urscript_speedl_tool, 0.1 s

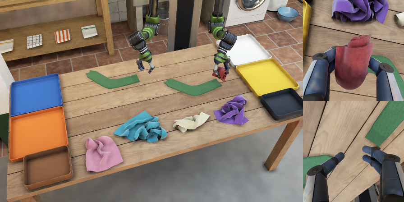R -42 1260 1417, 0 100 0, -83 0 55, 40, tips 0 -29 145, 12 28 147, -12 28 147. L 451 1251 1355, 17 91 -37, -91 0 -41, 17, tips 0 16 144, 12 -18 146, -12 -18 146. Base. Camera 1393, 0 74 67, 100 0 0

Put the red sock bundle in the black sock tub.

speedl(in_tool([0.000, 0.000, 0.000, 0.00, 0.00, 0.00]), a=5) # right
rq_move(174) # right
set_thumb([0.000, 0.000, 0.000]) # right
set_index([0.000, 0.000, 0.000]) # right
set_middle([0.000, 0.000, 0.000]) # right
speedl(in_tool([0.088, -0.132, 0.024, 0.04, 0.00, -0.09]), a=5) # left
rq_move(250) # left
set_thumb([0.000, 0.000, 0.000]) # left
set_index([0.000, 0.000, 0.000]) # left
set_middle([0.000, 0.000, 0.000]) # left
set_base([0.000, 0.000, 0.00])
